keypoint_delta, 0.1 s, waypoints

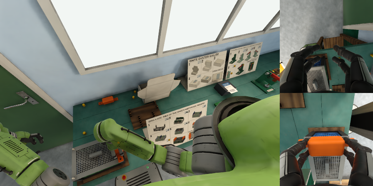R -131 695 145, 0 100 0, 33 0 -94, 90, tips 18 -53 147, 18 52 147, -18 52 147, -18 -53 147. L -553 652 122, 0 100 0, -16 0 99, 34, tips 19 25 147, 18 -25 147, -18 -25 147, -18 25 147. Base. Head -20 53. Camera 1662, 0 80 60, 100 0 0

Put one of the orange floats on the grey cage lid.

R501521499503501487494501513t500528498i500461495m500460495r500540495 L500500500499500504501500495t500501500i500500500m500499499r500501500 B500500500
